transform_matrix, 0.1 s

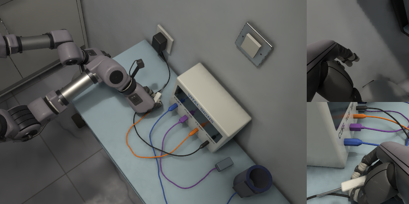R 638 -336 834, 61 6 -79, -15 -97 -18, 5, tips 14 33 124, 22 63 125, 5 44 63, -12 42 56, -28 39 51. L 595 -12 624, 0 0 -100, -100 0 0, 96, tips 15 12 123, 26 -105 124, 5 -106 125, -16 -106 122, -40 -102 103. Camera 270 -651 1855, 31 27 -91, 79 -61 9
right matrix: 0.780 -0.145 0.609 0.638 -0.225 -0.973 0.056 -0.336 0.584 -0.181 -0.791 0.834; gripper: 0.005; thumb: 0.014 0.033 0.124; index: 0.022 0.063 0.125; middle: 0.005 0.044 0.063; ring: -0.012 0.042 0.056; little: -0.028 0.039 0.051
left matrix: 0.000 -1.000 0.000 0.595 -1.000 0.000 0.001 -0.012 -0.001 0.000 -1.000 0.624; gripper: 0.096; thumb: 0.015 0.012 0.123; index: 0.026 -0.105 0.124; middle: 0.005 -0.106 0.125; ring: -0.016 -0.106 0.122; little: -0.040 -0.102 0.103

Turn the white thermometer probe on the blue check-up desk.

right matrix: 0.747 -0.263 0.611 0.638 -0.318 -0.948 -0.018 -0.335 0.584 -0.181 -0.791 0.834; gripper: 0.000; thumb: 0.016 0.042 0.121; index: 0.021 0.055 0.122; middle: 0.005 0.045 0.062; ring: -0.012 0.043 0.055; little: -0.027 0.040 0.051
left matrix: -0.001 -1.000 -0.003 0.595 -1.000 0.001 0.000 -0.012 0.000 0.003 -1.000 0.624
